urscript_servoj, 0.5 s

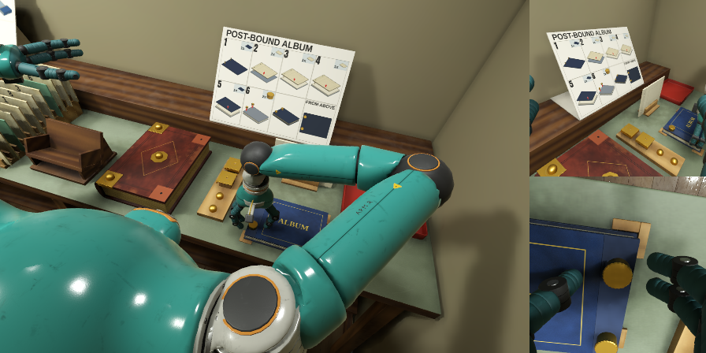R joints 99 62 -89 127 -91 74 165, 356 -138 47, 0 0 -100, -19 98 0, 52, tips 0 -38 146, 12 31 147, -12 31 147. L joints 21 57 44 124 -69 68 -103, 402 303 384, 63 -77 -7, -77 -63 3, 126, tips 0 75 145, 12 -74 147, -12 -74 147. Torso joints 467. Base. Camera -59 -245 676, 68 14 -72, 28 -96 7
servoj([1.7295, 1.0766, -1.5521, 2.2176, -1.5860, 1.2915, 2.8852]) # right
rq_move(150) # right
set_thumb([0.000, -0.038, 0.146]) # right
set_index([0.012, 0.031, 0.147]) # right
set_middle([-0.012, 0.031, 0.147]) # right
servoj([0.3737, 0.9867, 0.7678, 2.1571, -1.2043, 1.1823, -1.8001]) # left
rq_move(0) # left
set_thumb([0.000, 0.075, 0.145]) # left
set_index([0.012, -0.074, 0.147]) # left
set_middle([-0.012, -0.074, 0.147]) # left
set_torso([0.467])
set_base([0.000, 0.000, 0.0000])

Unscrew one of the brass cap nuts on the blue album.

servoj([1.7235, 1.0743, -1.5548, 2.2167, -1.5946, 1.2882, 2.8857]) # right
rq_move(182) # right
set_thumb([0.000, -0.031, 0.145]) # right
set_index([0.012, 0.030, 0.146]) # right
set_middle([-0.012, 0.030, 0.146]) # right
